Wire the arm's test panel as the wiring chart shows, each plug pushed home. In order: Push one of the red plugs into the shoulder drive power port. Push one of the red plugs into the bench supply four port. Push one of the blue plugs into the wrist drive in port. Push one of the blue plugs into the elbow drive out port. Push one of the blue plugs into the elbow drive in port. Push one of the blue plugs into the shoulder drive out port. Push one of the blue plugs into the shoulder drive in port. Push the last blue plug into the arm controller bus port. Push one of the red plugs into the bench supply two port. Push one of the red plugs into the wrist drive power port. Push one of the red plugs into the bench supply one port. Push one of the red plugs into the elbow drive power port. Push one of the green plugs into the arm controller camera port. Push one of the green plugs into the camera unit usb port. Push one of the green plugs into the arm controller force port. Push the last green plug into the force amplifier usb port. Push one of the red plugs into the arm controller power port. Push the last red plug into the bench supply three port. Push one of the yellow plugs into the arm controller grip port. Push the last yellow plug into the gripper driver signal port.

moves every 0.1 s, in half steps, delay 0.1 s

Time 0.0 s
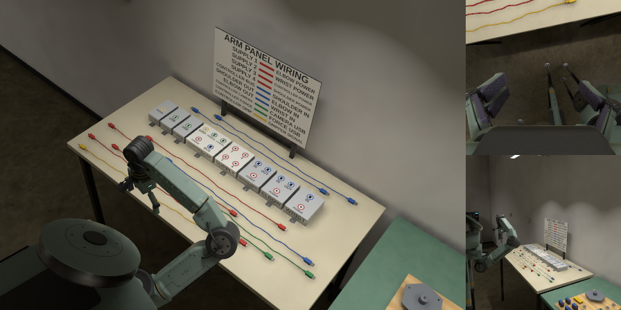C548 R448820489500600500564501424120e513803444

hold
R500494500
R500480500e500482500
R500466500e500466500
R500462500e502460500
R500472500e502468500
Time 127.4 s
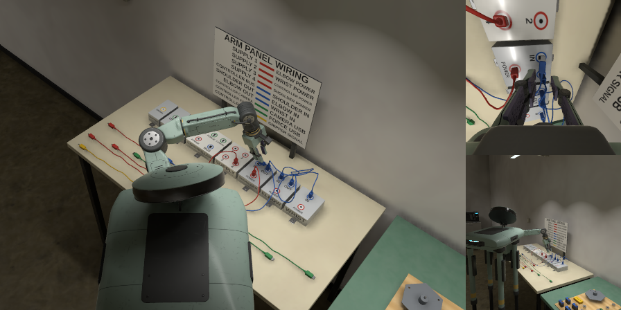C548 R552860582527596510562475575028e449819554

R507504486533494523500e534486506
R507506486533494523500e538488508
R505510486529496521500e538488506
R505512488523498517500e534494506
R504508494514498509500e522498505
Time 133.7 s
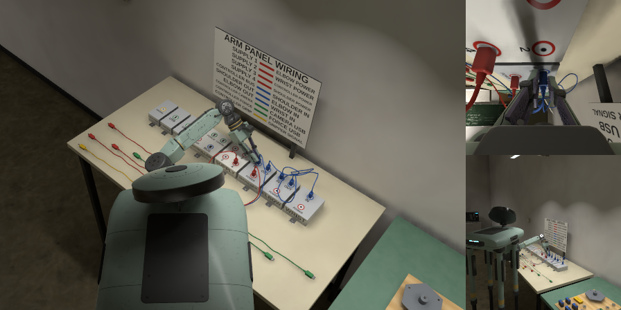C548 R547873591557569454564499577015e451861560

R502508500
R502498500
hold
hold
R502498500
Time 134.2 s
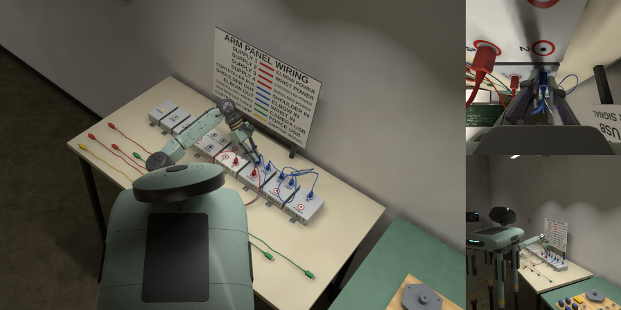C548 R547873591555570454564500577015e451860560

hold
R500498500
R500502500
R500506500500500500513
hold
hold
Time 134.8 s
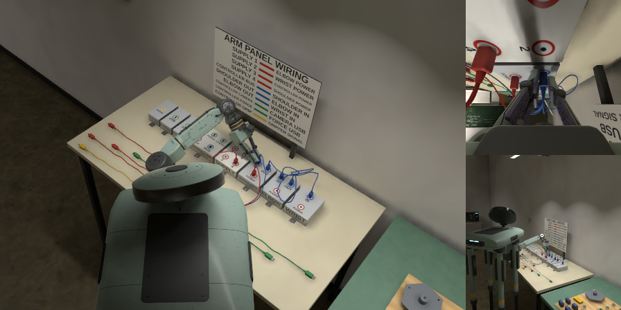C548 R547874591555570455564500577020e451860560

hold
hold
hold
R498496502
R490468506
R483438513502500500500
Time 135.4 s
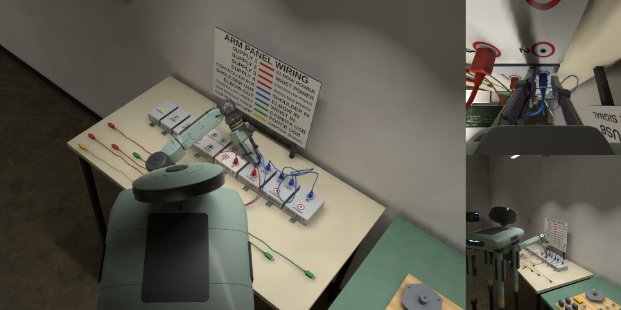C548 R547873591555570454564500577028e451859560

R473416517512500503500e496440502
R465404518524498507500e482420495
R453396512543496510500e465410486
R440398507557496515500e447410470
R426410499565492517500e426416455
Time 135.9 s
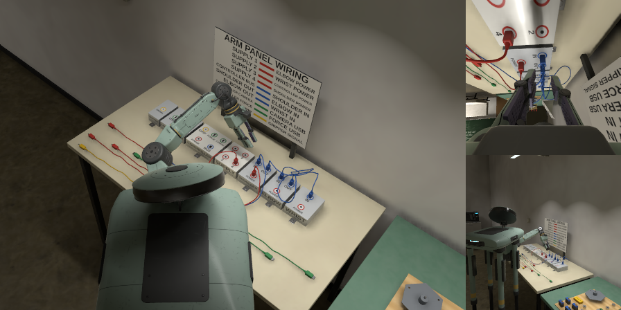C548 R537848595551582474563485576028e444838557

R416434494565488517500
R404458492563482519500
R397474491559478523500
R391492489553476530500e414466418
R389506489544474536500e428464419
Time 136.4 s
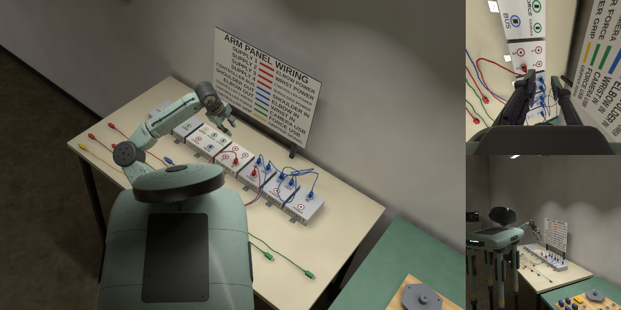C548 R512834593532589533558454567028e419825538

R386520493532472545500e449458428
R386532495520472553500e473452443
R392544499507476558500e492450460
R396554501497480560500e503454474
R402564502489486557500e507466486
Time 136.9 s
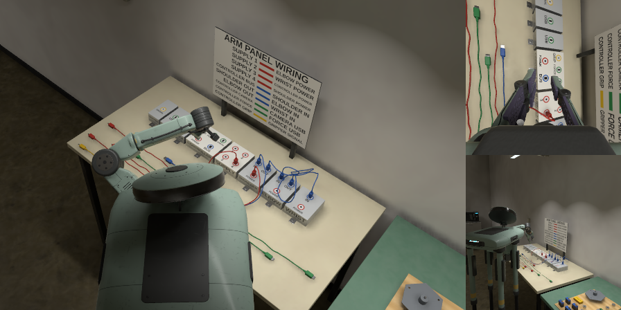C548 R481842592481581555562466571028e412814524

R410574504486492551500e506482494
R424582505484496537500e498502500
R442584505483498521500e492518502
R458580502486498509500e488526503
R476570501492500504500e490526504
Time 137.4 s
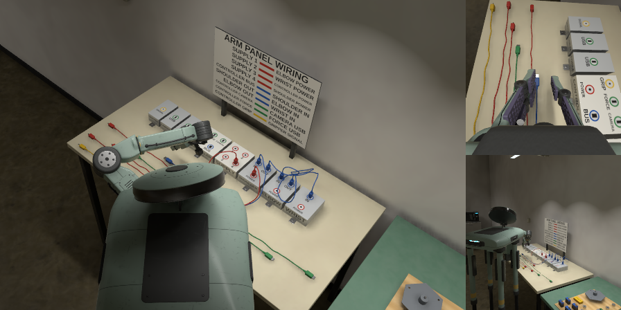C548 R461863593452576543565498576028e411815523

R488558501e492524506
R496542500e496520506
R500524500e498510504
hold
hold
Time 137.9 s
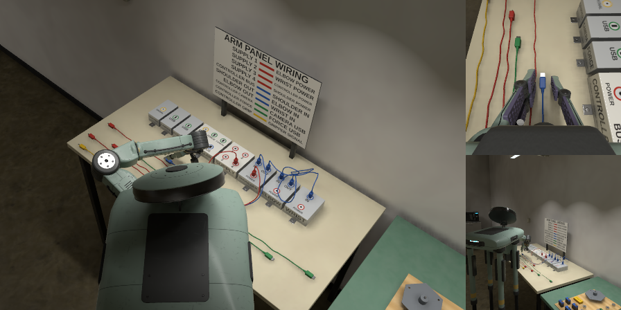C548 R458875593451576542565500576028e410819524

hold
R500520498
R500540496
R500546496
R500540498
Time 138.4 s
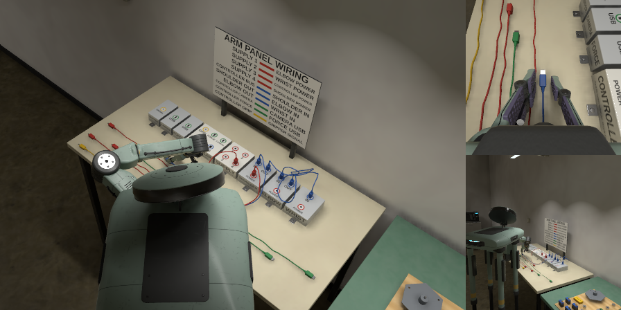C548 R458881592451576542565500576028e409822525

R500530500
R500520500e500504502
R500512500
R500508500498500498472
hold
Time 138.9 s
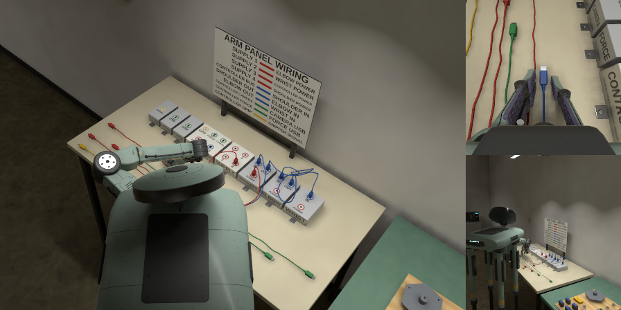C548 R458885592450576542565501576027e409824526

R500508500500500498500
hold
R502502502
hold
hold
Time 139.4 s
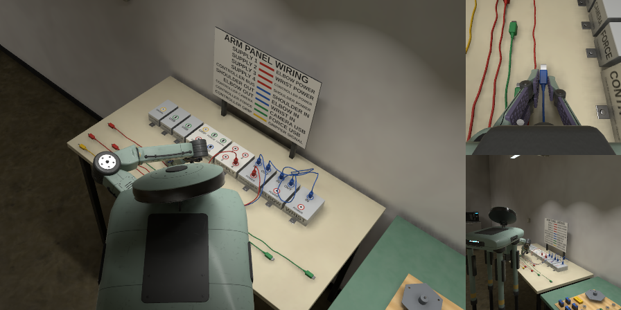C548 R458886592451576541565500576015e409824526

hold
R504472500
R508440500500500498500
R520414497494500490500e506466490
R534406496483500479500e510468496
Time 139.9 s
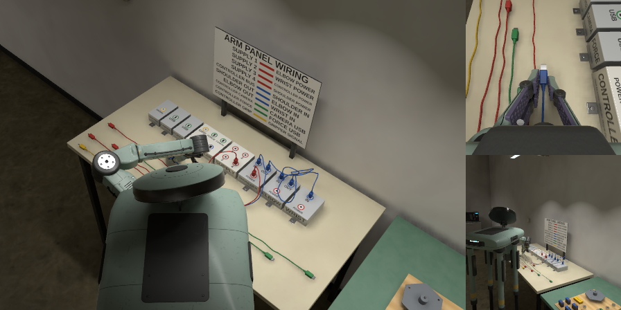C548 R460875592453579540565499576015e409820524

R554404496472500465500
R572412495464500454500
R584428496460502448500
R588446496458502446500e532504539
R590460494457502444500e532500535
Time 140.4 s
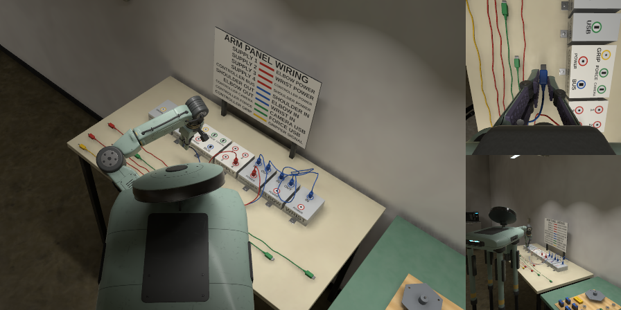C548 R480853590492599510565497576015e416819532

R590470494459502446500e530520541
R596476496457502444500e532546553
R598484496458502446500e535560554
R606490493456502446500e541564554
R612494493456502450500
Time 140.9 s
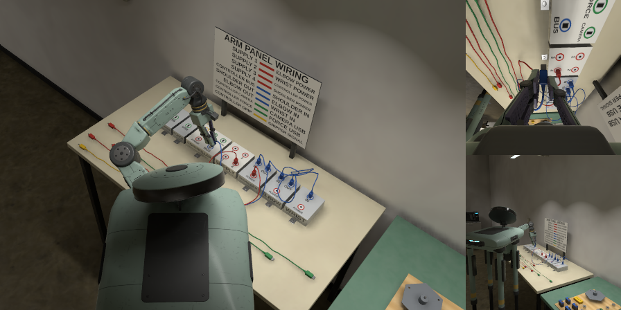C548 R506847589541587471564495577015e425830545

R618496493460502456500
R622498490466502463500
R626498488477500479500
R626498486
R618498487498498500500
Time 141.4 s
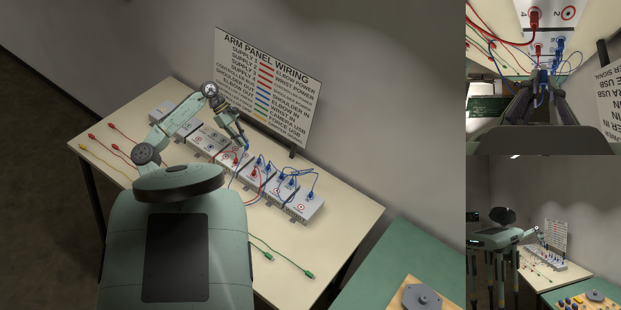C548 R539846586559564451564499576015e443842557

R602498487500498502500
R588500490
R576502493
R564502495e543488510
R548500498
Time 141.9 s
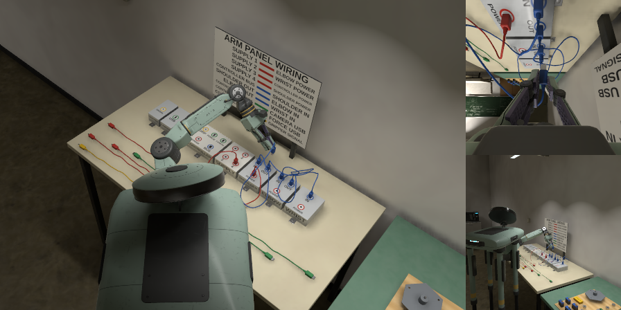C548 R562846583559564451564500577015e459840562

R526500499
hold
hold
hold
hold
hold
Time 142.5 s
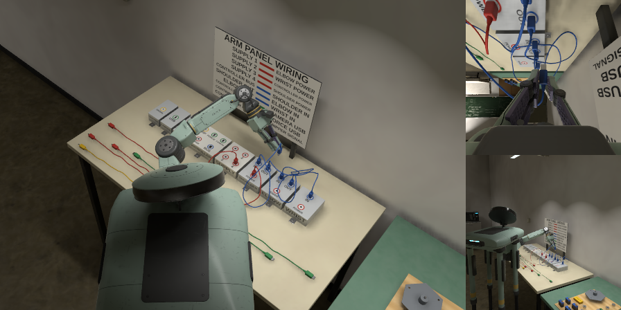C548 R565846583559564451564500577015e461839563

B501503500
B503508500
B505513500
B506518500
B508523500
B509527500
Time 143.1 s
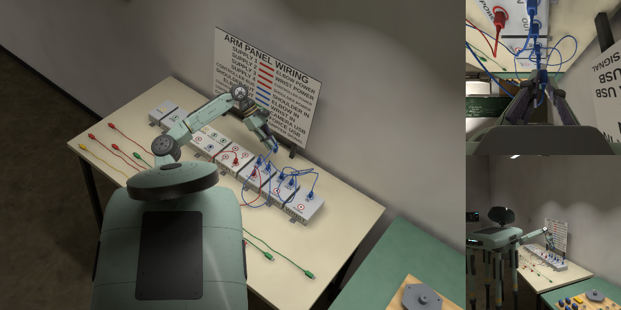C548 R559846585559564451564500577015e454839565

B511531500
B512534500
B513537500
B513539500
B514541500
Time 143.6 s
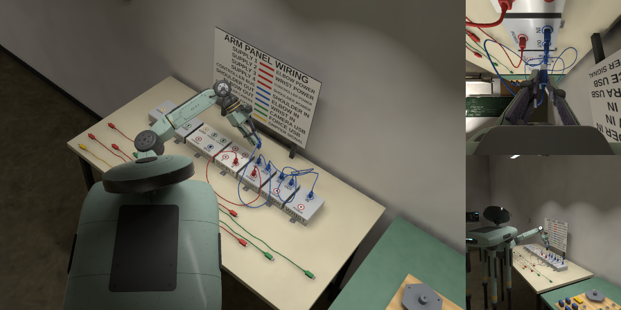C548 R540846591559564451564500577015e434839571

B515542500
B515543500
B514542500
B514540500
B514539500
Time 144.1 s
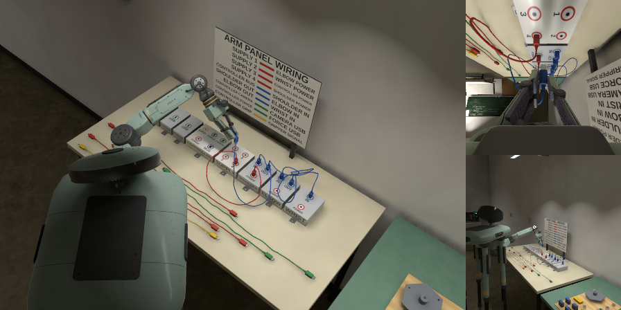C548 R517846597559564451564500577015e410839578

B512536500
B511534500
R500498498 B510530500
B509526500
B508521500
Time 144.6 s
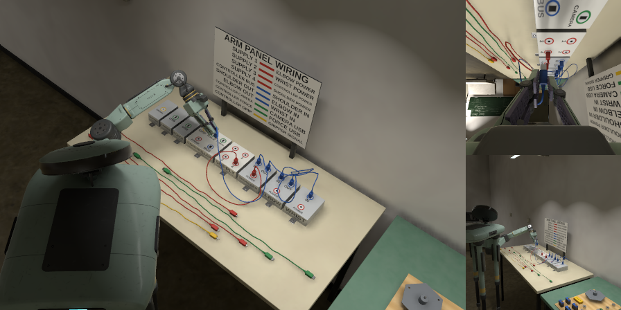C548 R498846603559564451564500577015e392839583

B506516501
B504511500
B502506500
R502500500500500502500
hold
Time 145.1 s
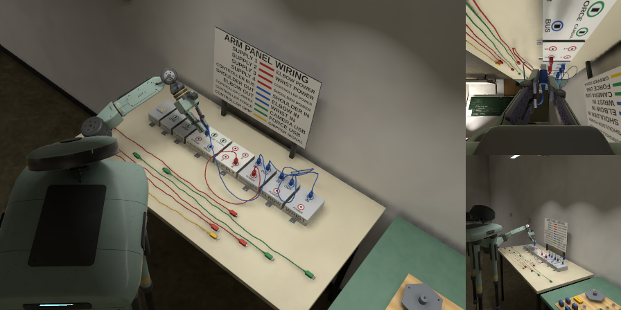C548 R491846605559564451564500577015e387839584

hold
hold
hold
R511518514
R523538527
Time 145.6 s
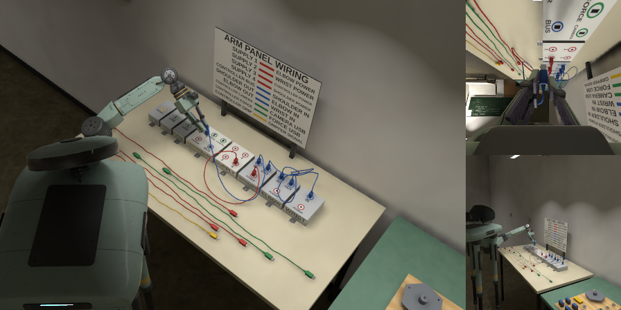C548 R492847606559565451564500577015e388839585

R525552527
R519558523
R511554514
R506544506
R502524502
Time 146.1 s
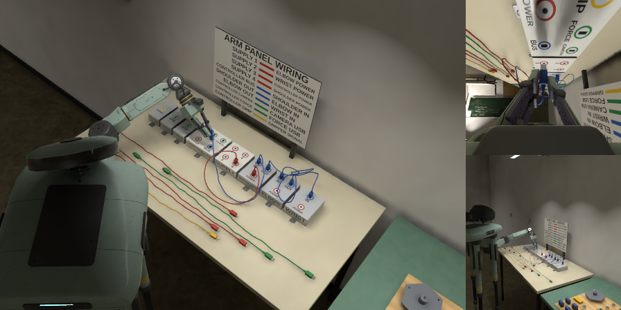C548 R496861611559564451564500577015e393847586

R500506502e496500498
R500500500e496496498
Re500498500
hold
hold
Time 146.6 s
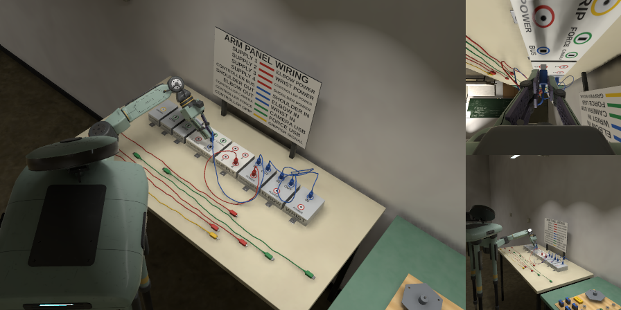C548 R496862611559565451564500577015e393847586

R494514504
R490526506
R492526506
R498522502
R500518500
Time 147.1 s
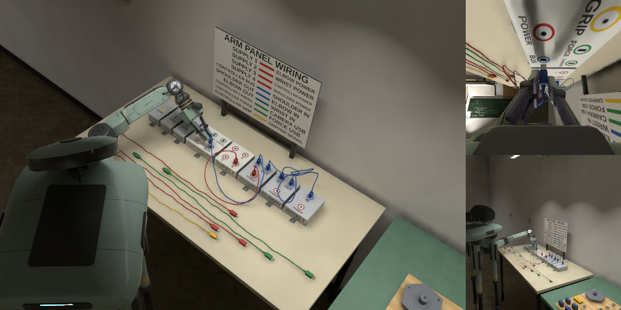C548 R495867612559564451564500577015e392850586

R500516500
R500516500
R500516500e494502498
R500520500
R500524500
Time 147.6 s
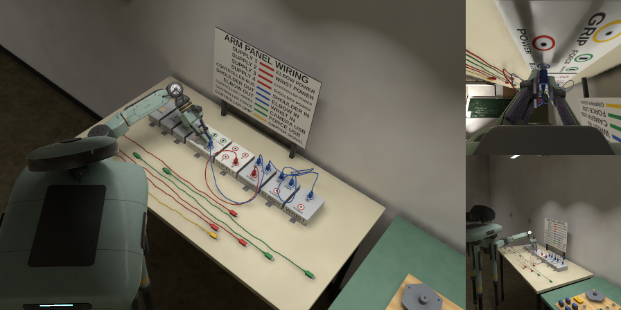C548 R495871612559564451564500577015e391852586

R500526500
R502530500
R502524500
hold
hold
R502510500
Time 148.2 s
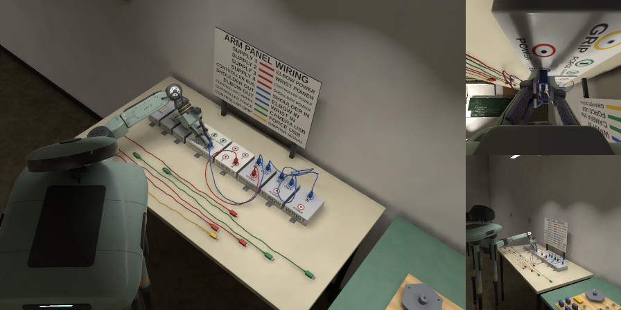C548 R495873612560563451564499577015e390853585

R502500500
R502496500
hold
hold
R500502500
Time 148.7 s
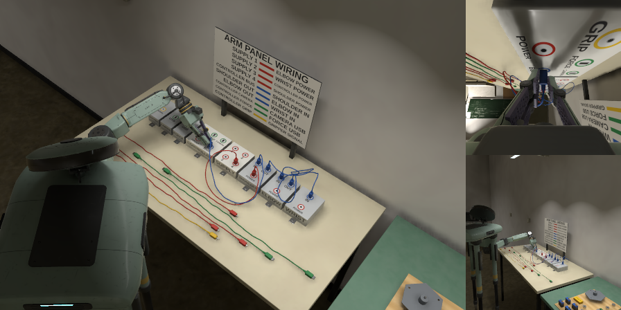C548 R495872612559565451564500577015e391852586

R500506500500500498513
hold
hold
hold
hold
